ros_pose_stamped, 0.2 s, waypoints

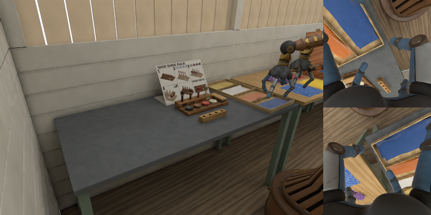R 405 -111 150, 6 1 -100, 93 36 6, 95, tips 0 -58 179, 144 0 159, 0 57 179, -145 0 158. L 386 144 146, 6 0 -100, -95 -30 -5, 95, tips 0 58 179, 146 0 157, 0 -57 179, -145 0 159. Base. Camera -343 1419 640, 78 -46 -42, -51 -86 -1
right_pose: {position: {x: 0.4046, y: -0.1107, z: 0.1501}, orientation: {x: 0.564, y: 0.825, z: 0.019, w: 0.022}}
right_gripper: {position: 0.0952}
right_thumb: {thumb_x: 0.0000, thumb_y: -0.0580, thumb_z: 0.1791}
right_index: {index_x: 0.1441, index_y: -0.0002, index_z: 0.1593}
right_middle: {middle_x: -0.0002, middle_y: 0.0568, middle_z: 0.1793}
right_ring: {ring_x: -0.1451, ring_y: 0.0001, ring_z: 0.1585}
left_pose: {position: {x: 0.3863, y: 0.1440, z: 0.1455}, orientation: {x: -0.806, y: 0.592, z: -0.022, w: 0.017}}
left_gripper: {position: 0.0950}
left_thumb: {thumb_x: 0.0000, thumb_y: 0.0580, thumb_z: 0.1791}
left_index: {index_x: 0.1455, index_y: -0.0001, index_z: 0.1575}
left_middle: {middle_x: 0.0002, middle_y: -0.0566, middle_z: 0.1792}
left_ring: {ring_x: -0.1449, ring_y: -0.0003, ring_z: 0.1587}
base: {forward: 0.0000, left: 0.0000, turn_left: 0.000}

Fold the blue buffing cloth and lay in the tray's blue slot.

right_pose: {position: {x: 0.4027, y: -0.1346, z: 0.1568}, orientation: {x: 0.582, y: 0.813, z: 0.022, w: 0.025}}
right_gripper: {position: 0.1097}
right_thumb: {thumb_x: 0.0000, thumb_y: -0.0646, thumb_z: 0.1791}
right_index: {index_x: 0.1461, index_y: -0.0002, index_z: 0.1579}
right_middle: {middle_x: -0.0002, middle_y: 0.0646, middle_z: 0.1793}
right_ring: {ring_x: -0.1463, ring_y: 0.0001, ring_z: 0.1581}
left_pose: {position: {x: 0.3887, y: 0.1613, z: 0.1535}, orientation: {x: -0.819, y: 0.574, z: -0.015, w: 0.013}}
left_gripper: {position: 0.1094}
left_thumb: {thumb_x: 0.0000, thumb_y: 0.0646, thumb_z: 0.1790}
left_index: {index_x: 0.1451, index_y: -0.0001, index_z: 0.1575}
left_middle: {middle_x: 0.0002, middle_y: -0.0644, middle_z: 0.1791}
left_ring: {ring_x: -0.1468, ring_y: -0.0003, ring_z: 0.1568}
base: {forward: -0.0002, left: -0.0001, turn_left: 0.000}
